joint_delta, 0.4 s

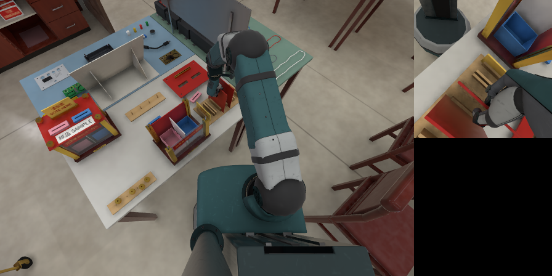R joints -14 61 79 41 -117, 627 103 925, 40 -45 -80, -53 60 -60, 0, tips 17 40 121, 20 39 66, 5 41 64. Torso joints 789. Base. Head 0 66. Camera -1 173 1717, 41 0 -91, 0 -100 0

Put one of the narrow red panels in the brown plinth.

R500502499500501501t500521493i499500501m500499500 B500500500
